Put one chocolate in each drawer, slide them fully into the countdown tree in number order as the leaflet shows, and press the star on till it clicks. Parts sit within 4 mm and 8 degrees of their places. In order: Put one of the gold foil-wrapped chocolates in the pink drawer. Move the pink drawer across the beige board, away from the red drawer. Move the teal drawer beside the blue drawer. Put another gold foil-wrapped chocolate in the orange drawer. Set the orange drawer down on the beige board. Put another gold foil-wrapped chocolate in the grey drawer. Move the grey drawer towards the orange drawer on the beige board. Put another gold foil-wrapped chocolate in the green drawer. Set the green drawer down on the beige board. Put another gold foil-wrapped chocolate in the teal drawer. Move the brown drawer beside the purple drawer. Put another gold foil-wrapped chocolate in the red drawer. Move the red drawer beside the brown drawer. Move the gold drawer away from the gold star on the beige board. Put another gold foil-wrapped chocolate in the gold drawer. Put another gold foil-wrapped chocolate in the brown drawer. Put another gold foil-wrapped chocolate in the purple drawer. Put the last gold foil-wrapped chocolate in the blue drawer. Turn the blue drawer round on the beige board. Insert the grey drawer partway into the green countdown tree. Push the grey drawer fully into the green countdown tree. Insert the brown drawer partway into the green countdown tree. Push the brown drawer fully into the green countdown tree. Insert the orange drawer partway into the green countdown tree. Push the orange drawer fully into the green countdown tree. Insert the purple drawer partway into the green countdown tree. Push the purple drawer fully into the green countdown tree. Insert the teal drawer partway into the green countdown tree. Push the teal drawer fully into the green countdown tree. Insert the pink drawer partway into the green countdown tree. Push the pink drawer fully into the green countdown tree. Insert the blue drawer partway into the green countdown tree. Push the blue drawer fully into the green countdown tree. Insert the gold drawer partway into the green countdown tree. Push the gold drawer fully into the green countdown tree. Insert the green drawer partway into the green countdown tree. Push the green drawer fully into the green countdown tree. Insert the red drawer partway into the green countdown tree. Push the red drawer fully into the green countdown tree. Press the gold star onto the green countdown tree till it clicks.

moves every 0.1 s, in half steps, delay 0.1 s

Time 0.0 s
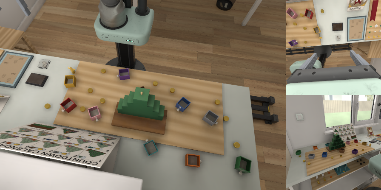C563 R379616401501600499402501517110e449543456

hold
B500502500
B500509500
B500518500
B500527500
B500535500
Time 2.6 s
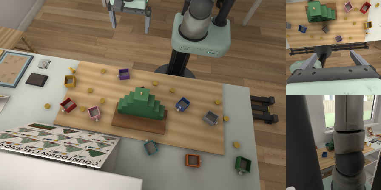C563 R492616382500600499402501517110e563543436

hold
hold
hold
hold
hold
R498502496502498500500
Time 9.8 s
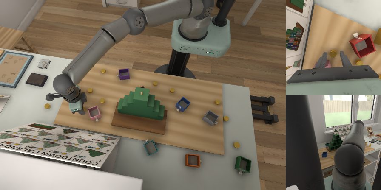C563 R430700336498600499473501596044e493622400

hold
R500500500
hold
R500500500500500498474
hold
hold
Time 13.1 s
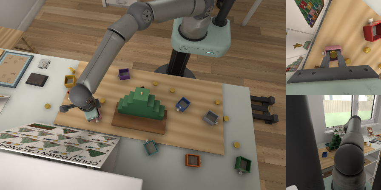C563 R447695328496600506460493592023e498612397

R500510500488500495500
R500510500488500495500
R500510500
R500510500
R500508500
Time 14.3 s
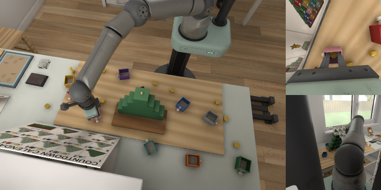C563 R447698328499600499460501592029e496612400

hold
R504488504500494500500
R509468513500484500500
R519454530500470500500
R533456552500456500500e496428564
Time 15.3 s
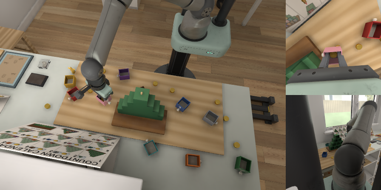C563 R459686346500600498418501557027e496589421

R543490554500442500500e504470557
R543492552500442500500
R545492551502442498500
R549492549502442498500
R552492545500444500500
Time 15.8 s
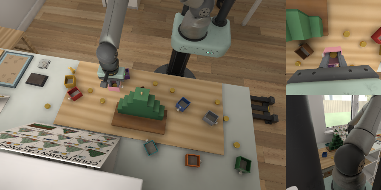C563 R474683363501600499400501498027e499578439

R554492544500444500500e511478547
R558494540500442498500e510484545
R565502539500442498500e512486537
R571512535500442500500e511488529
R563532530500446500500e498502518
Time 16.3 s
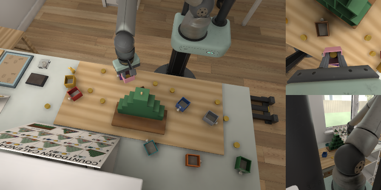C563 R491683375501600499416501445027e503573450

R546554523500452500500e484518502
R529560515500462498500e477528494
R515550508500474500500e477528490
R506536503500484500500
R502522500
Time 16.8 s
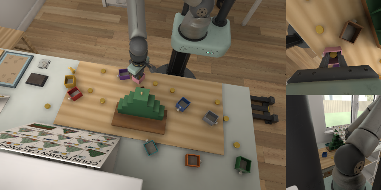C563 R500695380502600500441501419027e498578450

R498512500
hold
R500500500
hold
hold
R500500500500500500497
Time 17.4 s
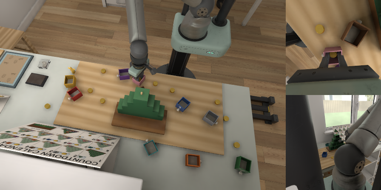C563 R500698380502600500443501418027e497580449

hold
hold
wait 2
R498490500
R498478500500500500504
R500470500
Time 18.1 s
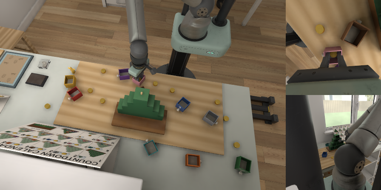C563 R500697380502600500443501418024e498578450

R502468500
R502472500500500500497
R500478502
R500486500
hold
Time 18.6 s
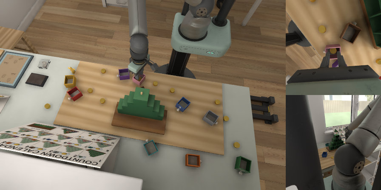C563 R500690380502600500443501418024e501575452

hold
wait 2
R500500500500500500504
hold
R500500500500500500497
hold
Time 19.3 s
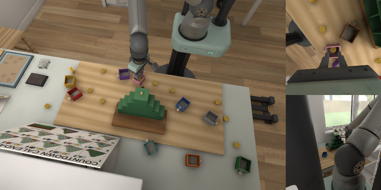C563 R500689380502600500443501418028e501574452

R500488500500502500535
R500460496500504500500e515486514
R503430490500506500500e526474517
R504408478500510500500e535464512
R508396463500514500500e538462498
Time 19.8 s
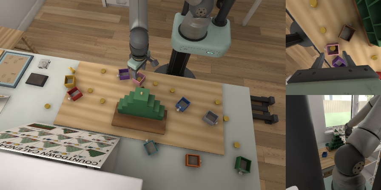C563 R500678378501600499440500420060e507569455

R513398449502516500500e534468481
R516404435502516500500
R520414422500516498500
R523426412500518498500
R524442402500520500500
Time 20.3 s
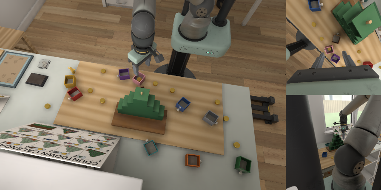C563 R505651361502600500428501430060e514562444

R523460394500520500500e497516413
R521482388500518500500e489530404
R519502385500516500500e492538397
R519522385500516502500e496548395
R515538391498516502500
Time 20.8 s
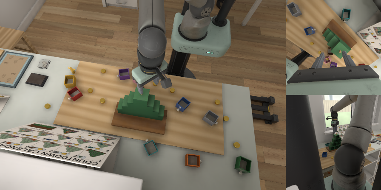C563 R511645330502600500417502444060e513571416

R512552395498514500500
R512562401498510500500
R509572406498506502500
R506582414
R505594424e509584425
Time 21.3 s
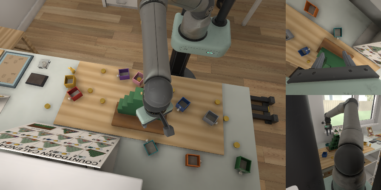C563 R514661303502600499412501452060e516590390

R504600438500500500500e510584437
R502600458e509572453
R501592474e503558470
R499572488
R500548496
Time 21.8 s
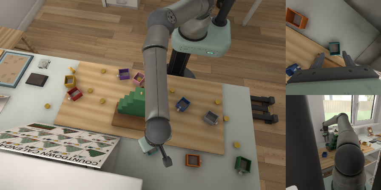C563 R515687290502600500412502453060e518608378

R500522498
hold
hold
R495502506507504493500
R491508511514506485500
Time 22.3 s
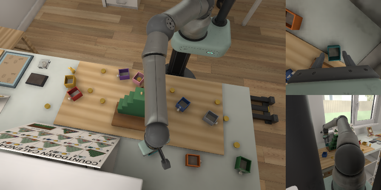C563 R515691290502600500412502453060e518611377

R493518507511504489500
R498522502
R500524500
R500520502
R500512502
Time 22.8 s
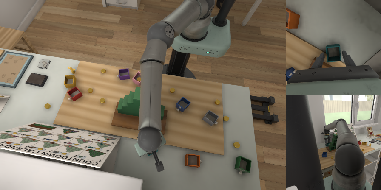C563 R514696291509599506411511456060e518616375

R500504500
hold
hold
R500500500500500500483
hold
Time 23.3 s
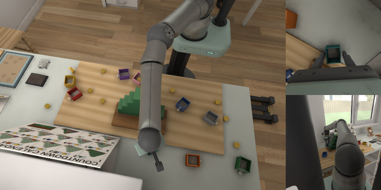C563 R514697291509599506411511456046e518617374

hold
hold
R502496502
R506476505500506500500
R511452507498512502500
R532442523498522504500
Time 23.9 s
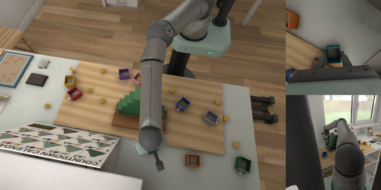C563 R515693291509599506410510459046e518615375

R556448542498530504500e485418547
R573466555498536504500
R580488560498538504500
R584504561498540504500
R582514560498540504500
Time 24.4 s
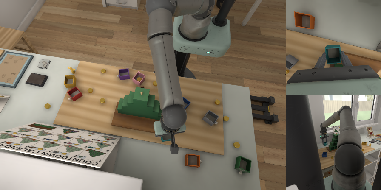C563 R533685304505600500401505488046e517593386

R575526556500534504500e527456513
R564534549500528504500e526474503
R541538532500520502500
R523536516500512500500
R510528505500506500500
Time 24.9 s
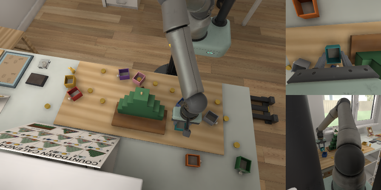C563 R549693317501600498401501515046e524583389

R502516500
R498508500
hold
hold
R500500500500500500500
hold
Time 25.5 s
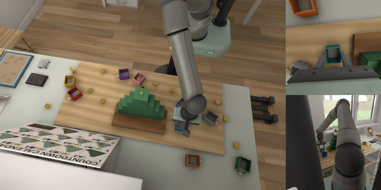C563 R550696317501600498402501517046e525583388

hold
hold
R500500500500500500514
hold
hold
hold
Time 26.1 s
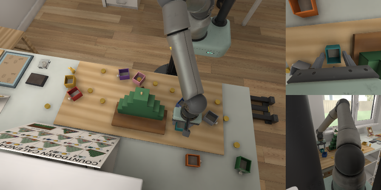C563 R550696317501600498402501517060e525583388

R500496500
R498484500502500500500
R498472502
R498468502
R500472500
hold
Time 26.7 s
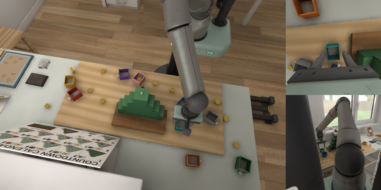C563 R549691317501600499402501517060e525581389

hold
R500500500
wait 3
R502502500
hold
hold
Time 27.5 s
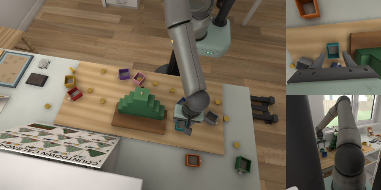C563 R550689317501600499402501517060e526580390

hold
R495494526500500500484
R491490553
R488494583e490458555
R486504605e490454565
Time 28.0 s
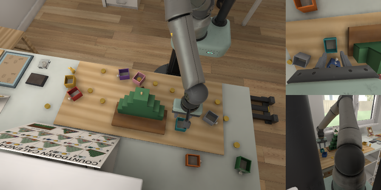C563 R548688328501600499402501517044e525574398

R485504615e497450572
R485500615500502500500e507450573
R485498611500506500500e511452571
R486500601502506500500e514460564
R489510573502504500500e510478539
